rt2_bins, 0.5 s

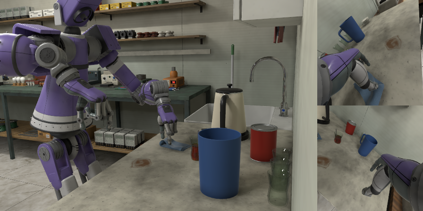R 390 -371 205, 0 0 -100, 98 20 0, 41, tips 15 8 124, 15 85 125, 7 43 74, -10 40 66. L 426 36 46, -1 0 -100, -70 71 0, 41, tips 15 -9 124, 15 -85 126, 7 -43 74, -10 -40 66. Camera 888 -1010 415, -42 89 -20, 91 42 -4

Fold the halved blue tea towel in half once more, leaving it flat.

0 128 128 128 128 128 128 146 128 128 128 128 128 128 128 128 128 128 128 128 128 127 111 128 128 128 148 128 128 128 128 128 128 128 128 128 128 128 128
